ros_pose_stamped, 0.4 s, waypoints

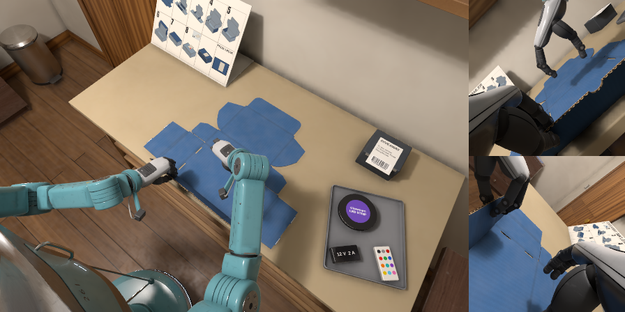R 596 -26 81, 18 7 -98, 28 95 12, 71, tips 15 4 124, 21 89 125, 4 90 125. L 466 85 55, 33 -1 -95, -95 3 -33, 0, tips 16 -41 124, 22 -53 125, 5 -53 125. Base. Camera 293 -288 833, 39 29 -87, 61 -79 1
right_pose: {position: {x: 0.5963, y: -0.0263, z: 0.0806}, orientation: {x: 0.145, y: 0.985, z: 0.049, w: 0.085}}
right_gripper: {position: 0.0706}
right_thumb: {thumb_x: 0.0155, thumb_y: 0.0036, thumb_z: 0.1244}
right_index: {index_x: 0.0213, index_y: 0.0885, index_z: 0.1249}
right_middle: {middle_x: 0.0041, middle_y: 0.0899, middle_z: 0.1252}
left_pose: {position: {x: 0.4660, y: 0.0851, z: 0.0547}, orientation: {x: -0.687, y: 0.708, z: -0.119, w: 0.114}}
left_gripper: {position: 0.0000}
left_thumb: {thumb_x: 0.0157, thumb_y: -0.0411, thumb_z: 0.1239}
left_index: {index_x: 0.0218, index_y: -0.0525, index_z: 0.1248}
left_middle: {middle_x: 0.0045, middle_y: -0.0531, middle_z: 0.1247}
base: {forward: 0.0000, left: 0.0000, turn_left: 0.000}

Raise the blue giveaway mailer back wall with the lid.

right_pose: {position: {x: 0.5967, y: -0.0379, z: 0.0993}, orientation: {x: 0.258, y: 0.962, z: 0.091, w: 0.002}}
right_gripper: {position: 0.0517}
right_thumb: {thumb_x: 0.0155, thumb_y: 0.0141, thumb_z: 0.1244}
right_index: {index_x: 0.0213, index_y: 0.0790, index_z: 0.1250}
right_middle: {middle_x: 0.0041, middle_y: 0.0803, middle_z: 0.1252}
left_pose: {position: {x: 0.4221, y: 0.0908, z: 0.0561}, orientation: {x: -0.696, y: 0.705, z: -0.095, w: 0.094}}
left_thumb: {thumb_x: 0.0203, thumb_y: -0.0767, thumb_z: 0.1034}
left_index: {index_x: 0.0186, index_y: -0.0294, index_z: 0.1119}
left_middle: {middle_x: 0.0050, middle_y: -0.0420, middle_z: 0.1181}
base: {forward: -0.0002, left: 0.0000, turn_left: 0.000}
